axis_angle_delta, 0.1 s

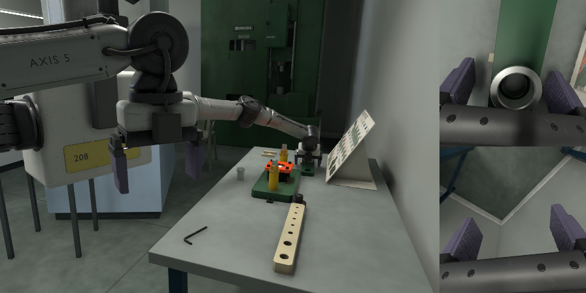R 504 -125 1139, 0 0 -100, 30 96 0, 94. L 199 950 848, -25 48 -84, 89 46 0, 94. Base. Camera 842 -364 1288, -66 71 -26, 73 68 1

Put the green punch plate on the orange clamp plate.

right position: 0.0 0.0 0.0
left position: 0.0 0.0 0.0; gripper: 5.6
base: 0.0 0.0 0.0
